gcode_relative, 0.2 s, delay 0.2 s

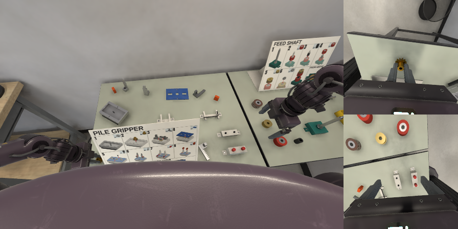R 360 -422 193, 0 1 -100, -100 0 0, 110. L 249 372 29, 3 -21 -98, 99 15 0, 17. Base. Camera 119 -1 722, 48 -1 -88, -1 -100 0

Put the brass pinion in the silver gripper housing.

T2 G91 G1 X0.3 Y-0.5 Z20.0 A0.0 B0.0 C0.0 S0.0
